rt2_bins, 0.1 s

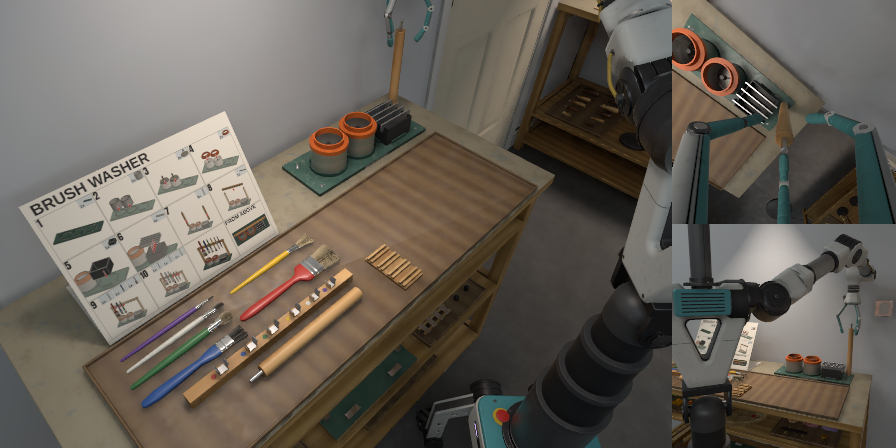R 383 -780 256, 0 0 -100, -57 -82 0, 76, tips 0 -44 200, 38 22 199, -38 22 200. Base. Camera 532 499 851, 0 -70 -72, -100 -2 2

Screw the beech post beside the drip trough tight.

0 128 128 128 128 128 128 174 128 131 128 126 127 128 130 127 128 128 128 128
